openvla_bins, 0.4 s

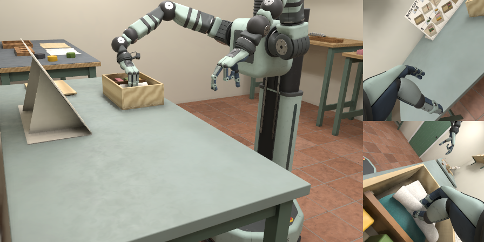R -201 -140 1459, 2 96 27, 53 22 -82, 5, tips 13 25 105, 18 43 106, 3 43 107, -11 39 102. L 140 -112 1081, -2 94 34, 89 -14 44, 76, tips 12 5 104, 20 -84 105, 5 -83 105, -8 -34 56. Base. Camera 423, 2 -94 -34

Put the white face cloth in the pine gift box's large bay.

127 127 131 128 128 128 0 128 128 128 128 128 128 128 128 128 128 128 128 128 128 128 128 128 128 242 128 128 128 128 128 128 128 128 128 128 128 128 128 128 128
